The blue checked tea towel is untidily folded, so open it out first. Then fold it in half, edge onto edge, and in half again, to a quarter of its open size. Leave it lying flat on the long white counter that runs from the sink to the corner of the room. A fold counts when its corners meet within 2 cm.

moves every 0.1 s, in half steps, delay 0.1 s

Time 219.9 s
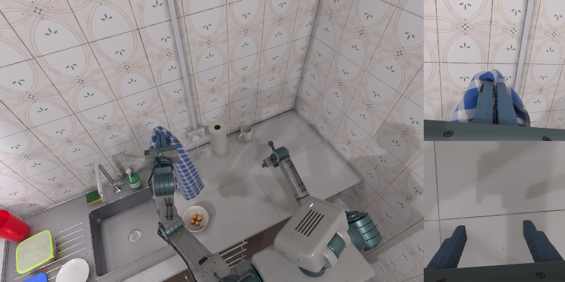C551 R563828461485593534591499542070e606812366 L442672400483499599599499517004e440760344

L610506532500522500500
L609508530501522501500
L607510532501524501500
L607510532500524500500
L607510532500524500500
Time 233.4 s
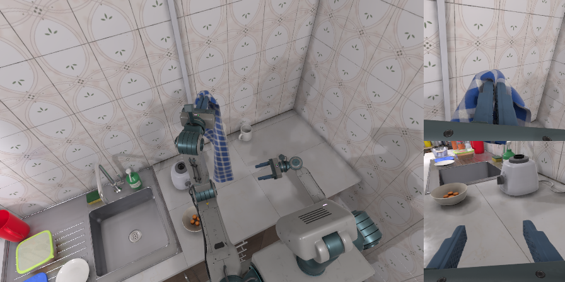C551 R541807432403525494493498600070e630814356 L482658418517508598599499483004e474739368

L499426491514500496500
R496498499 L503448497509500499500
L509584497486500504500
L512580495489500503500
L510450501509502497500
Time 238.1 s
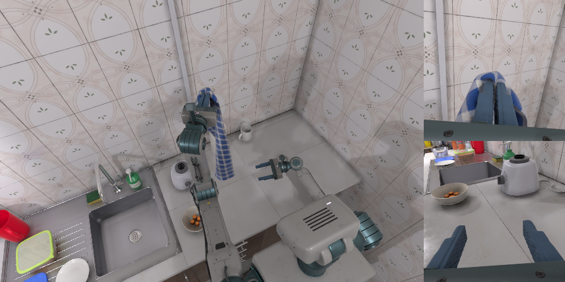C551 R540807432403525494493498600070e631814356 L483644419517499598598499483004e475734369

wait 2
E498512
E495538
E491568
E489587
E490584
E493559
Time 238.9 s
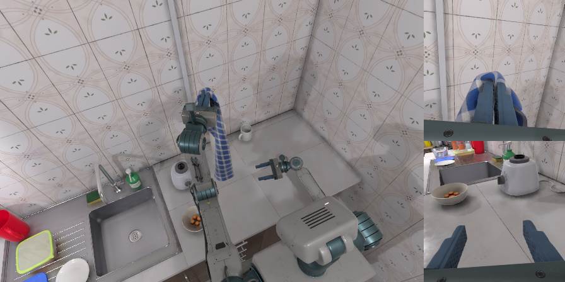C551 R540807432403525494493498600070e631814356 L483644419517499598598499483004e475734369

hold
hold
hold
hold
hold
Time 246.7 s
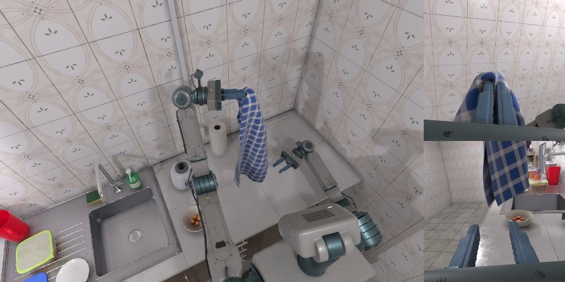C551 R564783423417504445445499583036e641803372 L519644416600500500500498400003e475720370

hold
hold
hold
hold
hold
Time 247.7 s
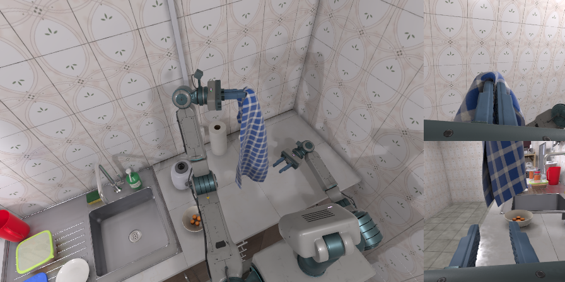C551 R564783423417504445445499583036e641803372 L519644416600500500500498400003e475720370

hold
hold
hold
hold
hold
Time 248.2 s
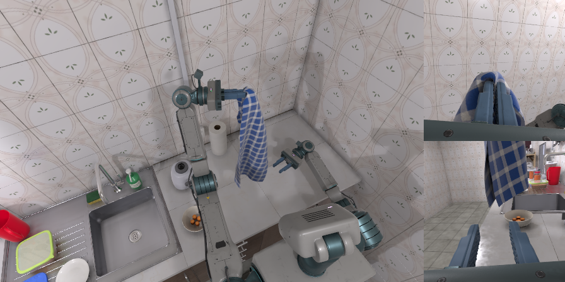C551 R564783423417504445445499583036e641803372 L519644416600500500500498400003e475720370

hold
hold
hold
hold
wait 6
R494494489500504500503
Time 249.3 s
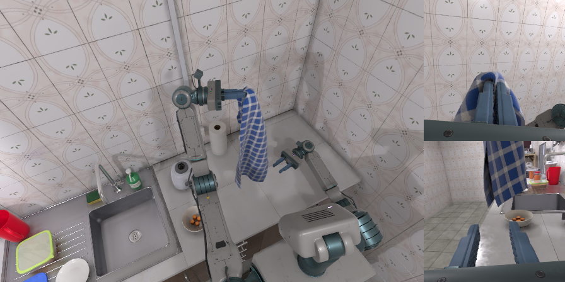C551 R564783423417504445445499583036e641803372 L519644416600500500500498400003e475720370

R487492481500508500496
R480490469500514502500
R473488462500520502493
R468490455500524502500
R467490451500526502487
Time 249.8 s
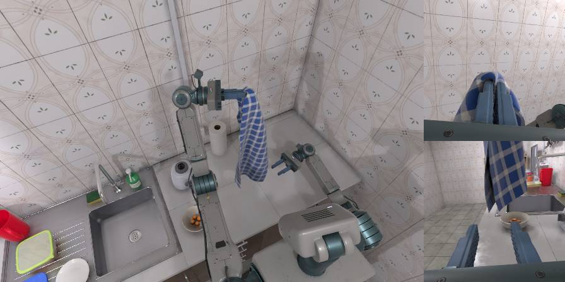C551 R559782417411503454454499589026e645805365 L519644416600499500500498400003e475720370

R467488451500526502500
R467488451499526504497
R467486451499526504500
R467488453499526504500
R470490457500522502500
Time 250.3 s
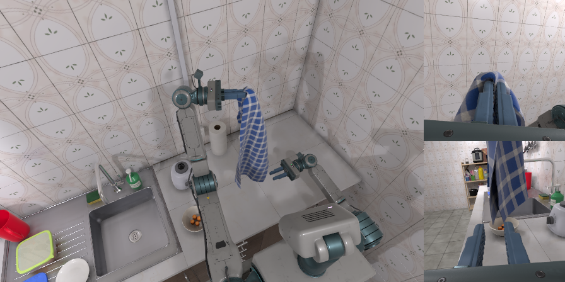C551 R554780409405501469469499595023e651808353 L519644416600500500500498400003e475720370

R476490465500518502500
R484492476
R493494486500506500503
R497496493500502500500
R499498496
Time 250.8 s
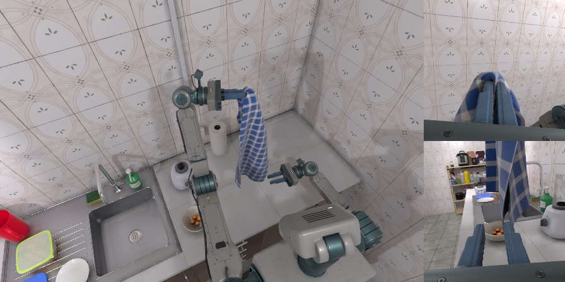C551 R551779405403501477477499597023e653809348 L519644416600500500500498400003e475720370

hold
R499498496500500500503
R499498496500500500496
hold
hold
R498496498500500500506
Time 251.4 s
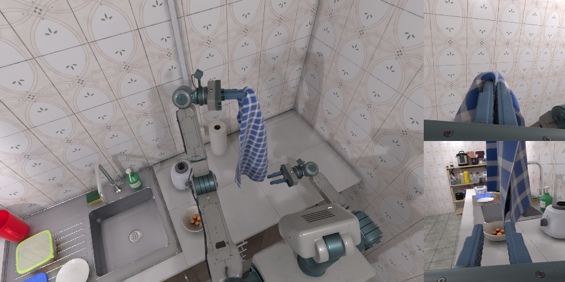C551 R551780404403500477477499597022e653809348 L519644416600500500500498400003e475720370

hold
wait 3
R491498496
R480498496
R473500495
R471500494
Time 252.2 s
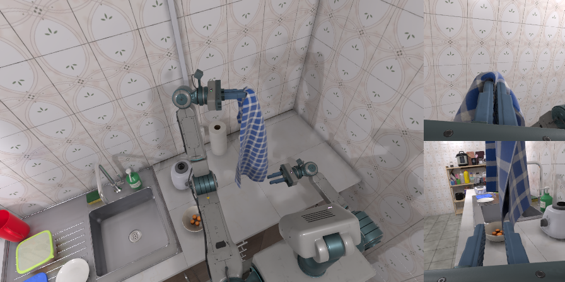C551 R549780404403500477477499597022e650811348 L519644416600500500500498400003e475720370

R471500492
R473498493
R477498491
R481498492
R487498491
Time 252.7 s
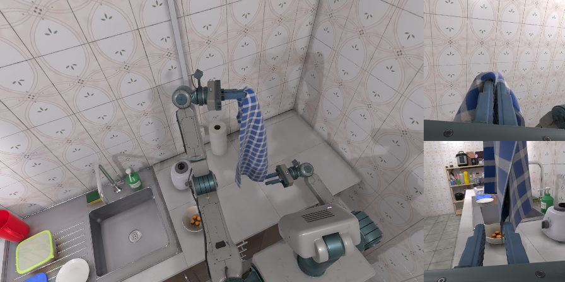C551 R544780404403500477477499597022e643814347 L519644416600499500500498400003e475720370

R492498490
R496498487
R499498485
R500496488
hold
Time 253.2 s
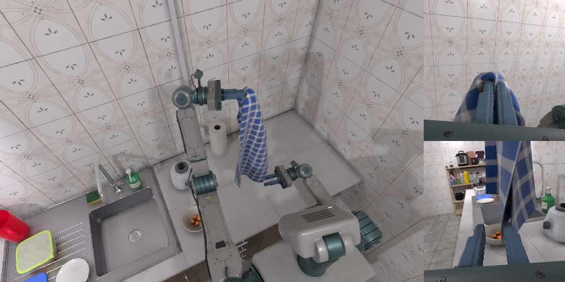C551 R543780402403500477477499597022e642815345 L519644416600499500500498400003e475720370

hold
R499498496
hold
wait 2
R493496496
R488496498
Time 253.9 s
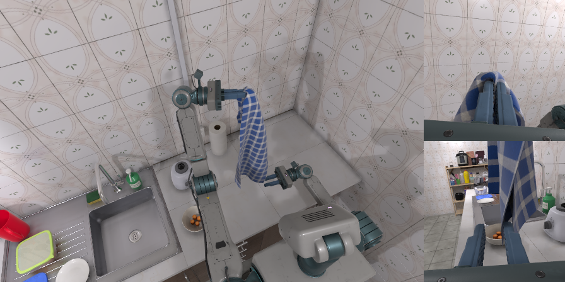C551 R543780401403500477477499597022e642815345 L519644416600500500500498400003e475720370

R482496498
R478496500
R478498498
R480498498
R486498497
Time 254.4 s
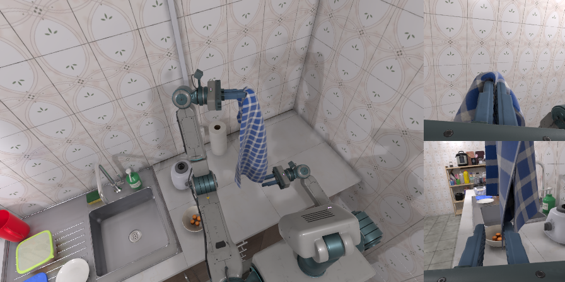C551 R539780401403500477477499597022e636816345 L519644416600499500500498400003e475720370

hold
hold
R498496498500500500478
hold
hold
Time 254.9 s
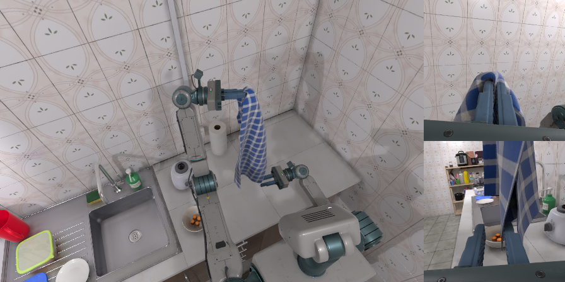C551 R538780402403500477477499597015e635817345 L519644416600500500500498400003e475720370

R499498496
hold
hold
hold
hold
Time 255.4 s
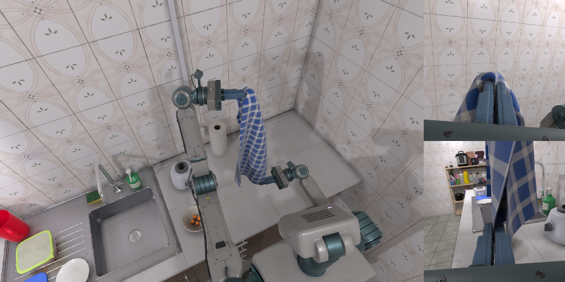C551 R538780401403500477477499597002e635817345 L519644416600499500500498400003e475720370

hold
hold
hold
hold
hold
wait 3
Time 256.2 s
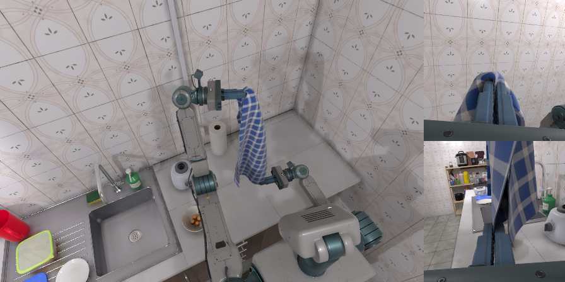C551 R538780401403500477477499597002e635817345 L519644416600499500500498400003e475720370

hold
hold
hold
R507492504505502497500 L493502496500496500500
R516486511511504494500 L484506497500492500500
R530476524518508491500 L473514501500484500500
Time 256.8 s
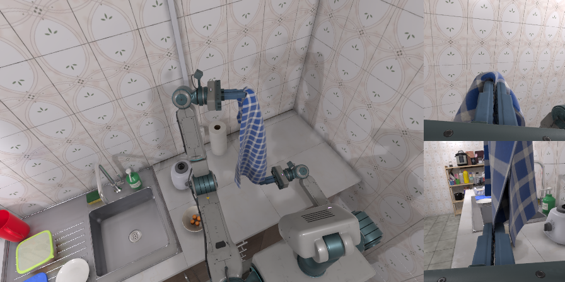C551 R540779403403503478478497597002e636816346 L518644416600500503503498400003e474721370

R538468532525512489500 L463518501500476500500
R545462540529514485500 L457524502500472500500
R547458542532516484500 L455526501500470502500
R546456544532516484500 L453528499500470502500
R546454544534516484500 L451528499500470502500
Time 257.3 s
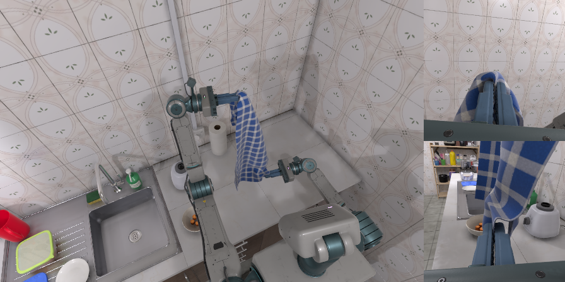C551 R548772411402515489486480597002e651807355 L510649417598501521521498402003e469729368

R544452545531516486500 L451530500500470502500
R544450545531516486500 L451528500500470500500
R542448547531516486500 L453530501500470502500
R540448547534516484500 L453530499500470502500
R538446546534516484500 L453532499500470502500
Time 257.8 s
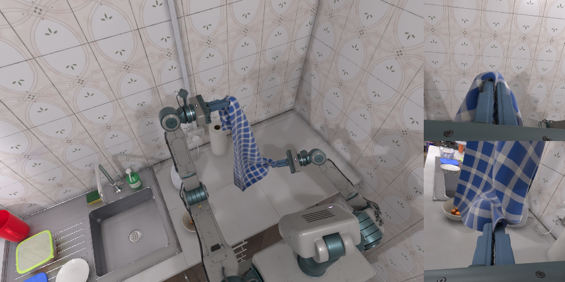C551 R556764420403525502492463592002e665794364 L501655418592502539539498408003e463737365

R536442546534516484500 L453532499502470500500
R533440547532516484500 L451534499502470500500
R531440547532516484500 L451534499500470500500
R530438545532516484500 L454536497500468502500
R526438544532516484500 L456536497500468502500
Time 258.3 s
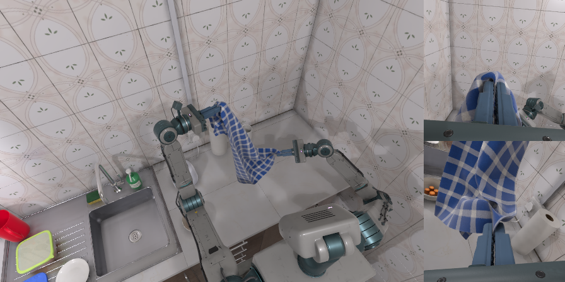C551 R563753431408534519496442582002e673782371 L491663418581503558558498419003e458746361

R524434543532516484500 L456538497500468502500
R522432543531516486500 L454538497500470502500
R522430545534516484500 L453540499498470502500
R523426547534516484500 L453540499498470502500
R523422547534516484500 L453542499498470500500
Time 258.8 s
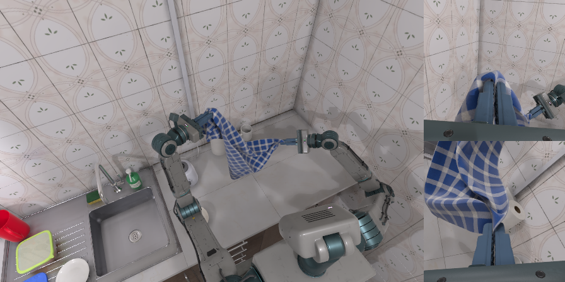C551 R567742439414537534497428569002e673775378 L484670418569504572572499431003e454754356

R521418549532516484500 L456542497498470500500
R519418549531516486500 L458544498500470502500
R517416548531516486500 L458544498500468502500
R515414550532518484500 L456546497500468502500
R513412549534518484500 L456546495498468502500
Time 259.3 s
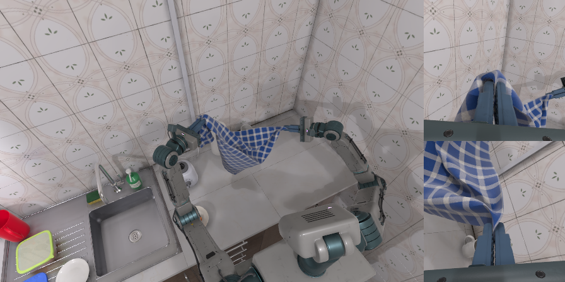C551 R571725450423536552495414551002e665772388 L475680419551505586586499449003e452763351

R510410551534516484500 L456548497498470502500
R508408553534516484500 L456548497498470502500
R508406553532516484500 L456550497498470500500
R506404552532516484500 L456550495498470500500
R504402550532516484500 L456552493498468502500
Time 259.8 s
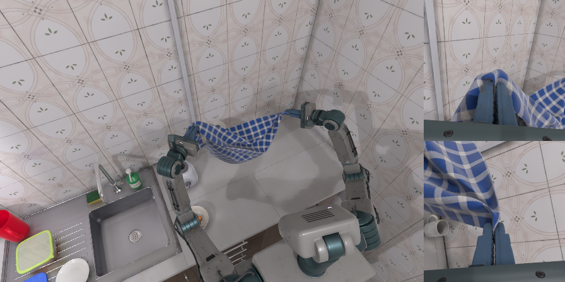C551 R572708461432530567490406533002e648769400 L466690419533507594594498467003e452772346

R503400547531516486500 L458552494498470502500
R500410541529514487500 L464546495500474502500
R500426531522512490500 L472536497500478500500
R498452518 L480524496
R500472508 L491510496500492500500
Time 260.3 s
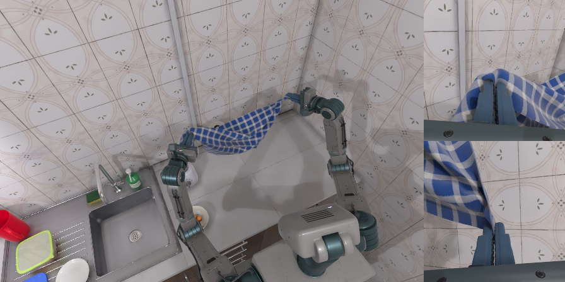C551 R572694469440524576485403519002e633764409 L460698418519508598598499481003e455780342

R502488500504502499500 L497502495
hold
R501496496
hold
hold
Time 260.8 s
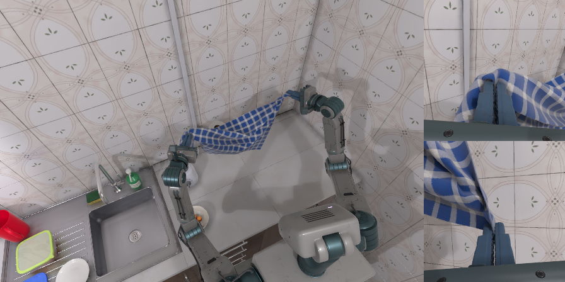C551 R573693469440523577485403518002e632763410 L460698418517508598598499483003e455780341

E500497
E505482
E512462
E517449
E515456
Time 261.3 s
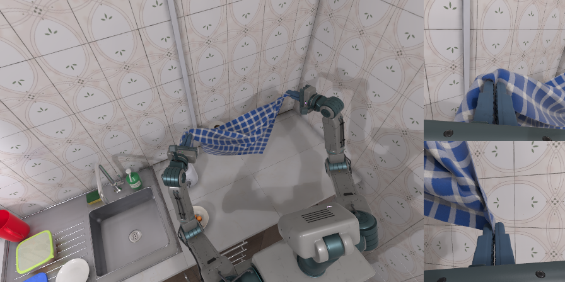C551 R573693469440523577485403518002e632763410 L460698418517508598598499483003e455780341

hold
hold
hold
hold
hold
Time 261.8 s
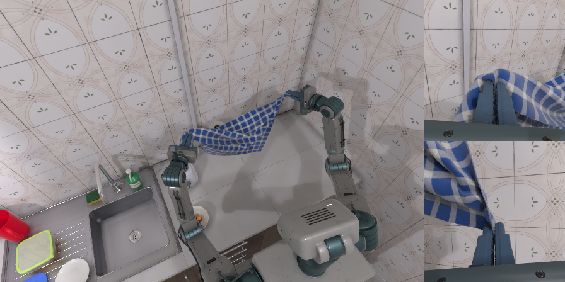C551 R573693469440523577485403518002e632763410 L460698418517508598598499483003e455780341

hold
hold
hold
hold
hold
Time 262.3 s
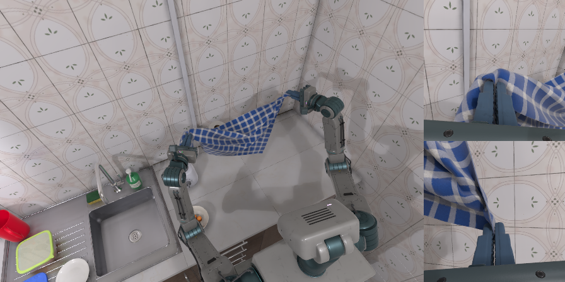C551 R573693469440523577485403518002e632763410 L460698418517508598598499483003e455780341

hold
hold
hold
hold
R491482494 L501508496500502500500
R484468490 L502520494498504501500
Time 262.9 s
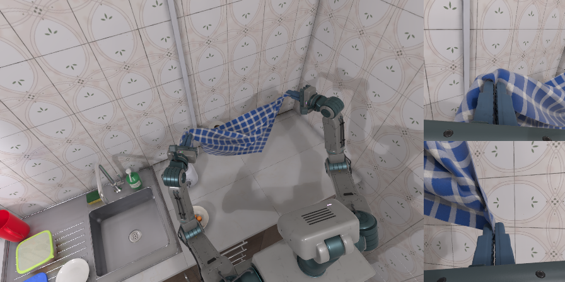C551 R572692469440523577485403518002e632763410 L460699418518508598598499482003e455780341

R471446484 L504538493496506501500
R460432481 L503552490496508501500
R450422476 L505562489494508500500
R445418475 L505564489493510502500
R441418472 L509566490493510502500
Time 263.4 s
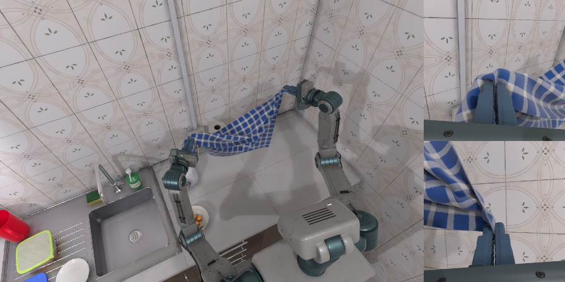C551 R564680466440523577485403518002e616755416 L461710417523512597597499477003e455787336

R442420470 L511566490493512502500
R440424467 L513566491493512502500
R441426465 L511568490493510502500
R439426467 L511568489493510502500
R438428469 L509568488493510502500
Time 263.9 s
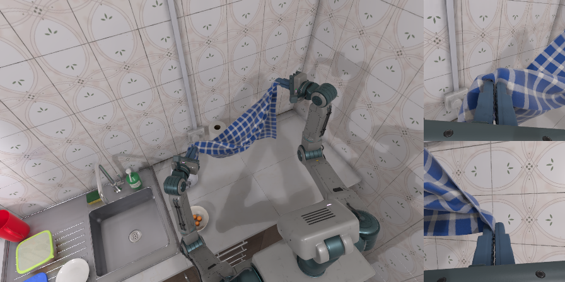C551 R554667461440523577485403518002e594742418 L463722416529517594596499471003e456794328

R436432470 L511568489493512502500
R434438470500498500500 L513566489493512502500
R432440467502494501500 L517566492493512502500
R430442467502488501500 L521566493493510504500
R431444465502486501500 L524566496493510504500
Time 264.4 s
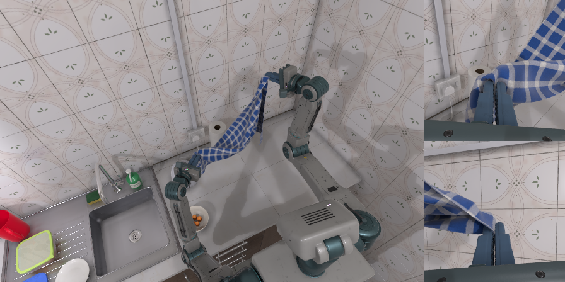C551 R540654455438523575484403517002e576731416 L466737415536522591593499463003e459801321

R429446464500484500500 L526566497493512504500
R427448462500482500500 L530566498491512504500
R424448461500482500500 L532566498491512504500
R420450458500482500500 L535566499491512504500
R418452457502482501500 L537566500493512504500
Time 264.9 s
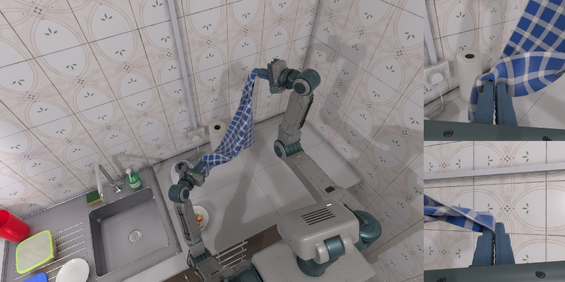C551 R526645449430524568482403516002e565721412 L471748415541527587590499457003e466806317

R418456457502484501500 L539568500493512504500
R420458458501484502500 L539566502493510504500
R429466462499486502500 L535560501493510504500
R444472468499488502500 L529546501
R466482480500492500500 L521528499495506503500
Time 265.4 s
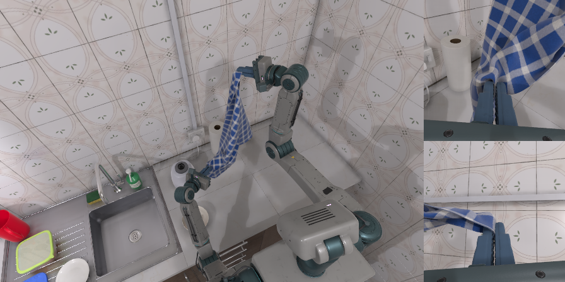C551 R512638441424523561481403514002e555714406 L478761416546532582587499451003e475810315

hold
hold
hold
hold
hold
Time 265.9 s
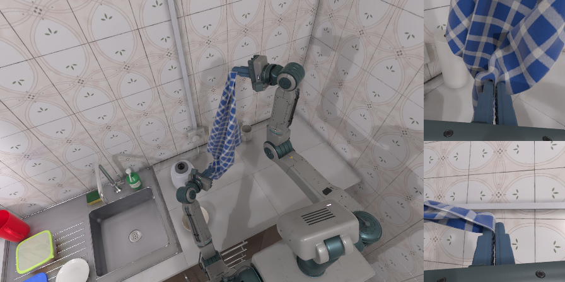C551 R509637440423523559481403513002e554713405 L479763416547534581586499450003e477810315

hold
hold
R503498495
R505498495 L502498501
hold
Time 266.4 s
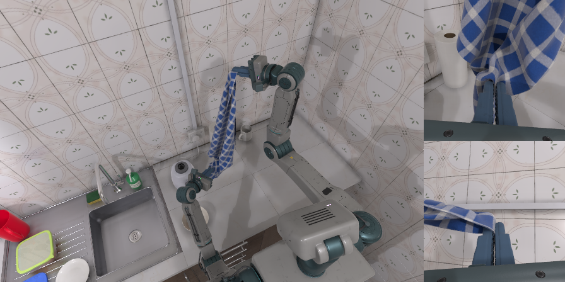C551 R510637440423523559481403513002e554713405 L479763416547534581586499450003e477810315

R505496497
hold
hold
hold
hold
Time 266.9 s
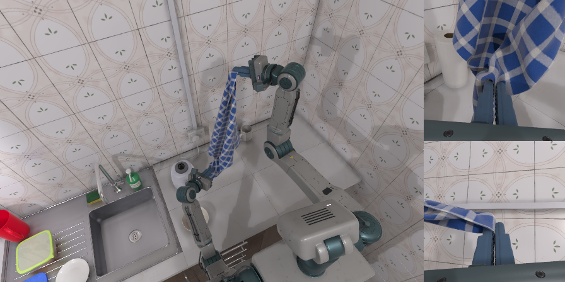C551 R510637440423523559481403513002e554713405 L479763416547534581587499450003e477810315

L503496497502500501540
L503496497502500501540
L503498497500500500540
L501498498500500500540
L501498498500500500537
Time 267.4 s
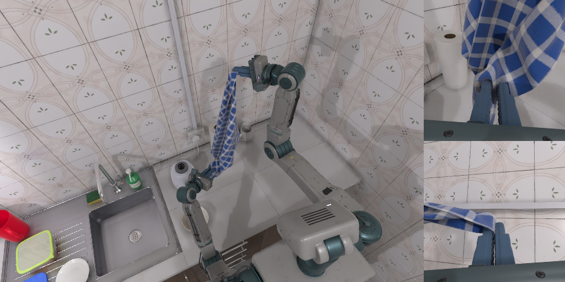C551 R510637440423523559481403513002e554713405 L479763416547534581587499450030e477811315

hold
hold
hold
hold
hold
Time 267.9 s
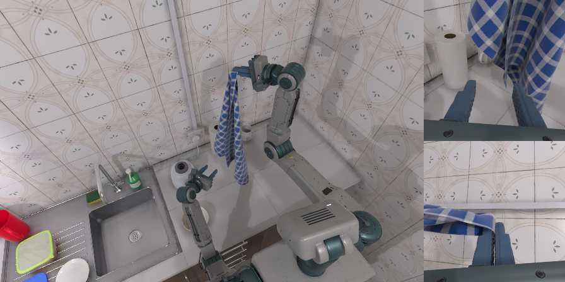C551 R510637440423523559481403513002e554713405 L479763416547534581587499450046e477811315

hold
L495500488502500499500
L489504478503502497505
L479510461505506495500
L470512449508510494503
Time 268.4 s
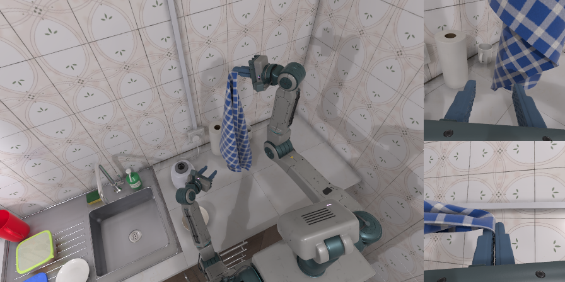C551 R510637440423523559481403513002e554713405 L477764413549532581586499449051e474811312

L463516438510512494500
L459516435512512493500
L460518433512512493500
L461518436510510492500
L468516444508510492500
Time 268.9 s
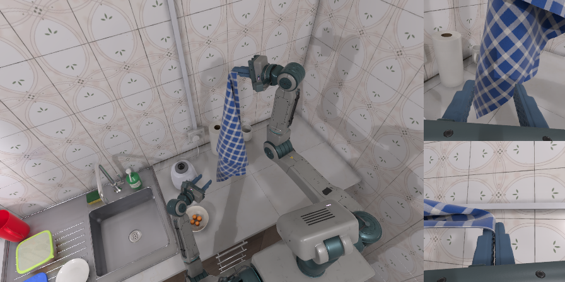C551 R510637440423523559481403513002e554713405 L470768402556524579582499443049e458812292

L475512456508508494500
L485506471
hold
L500498494500500500505
L502498499500500500500
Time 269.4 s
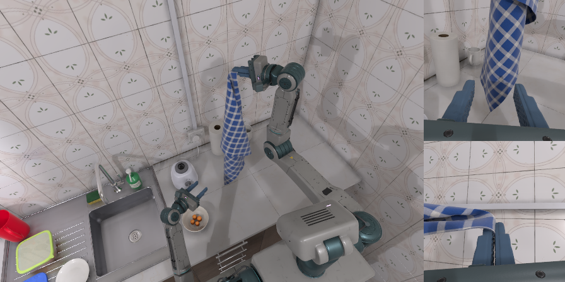C551 R509637440423523559481403513002e554713405 L467769397559520578580499440049e451811282

L502496499
hold
L503496497500500500497
hold
hold
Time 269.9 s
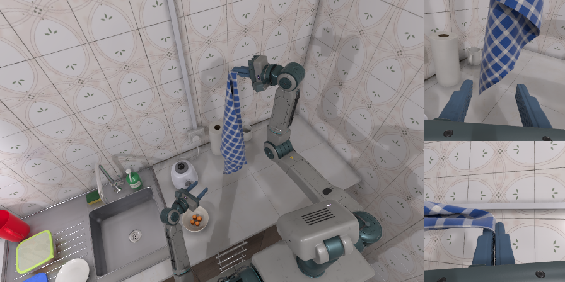C551 R509637440423523559481403513002e554713405 L467769396559520578580499440054e451811282

L502498499500500500507
hold
hold
hold
hold
